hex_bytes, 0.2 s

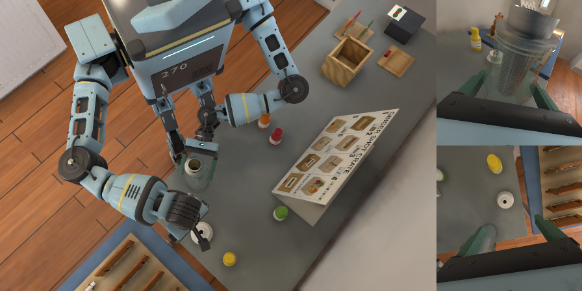R -81 986 138, 0 100 0, -68 0 -73, 104. L -76 1119 330, -19 34 -92, -98 0 20, 93. Base. Camera 1219, 0 93 37, 100 0 0

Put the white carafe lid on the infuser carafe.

8367CD93D8048027D21F18008008008008008003C4800800800
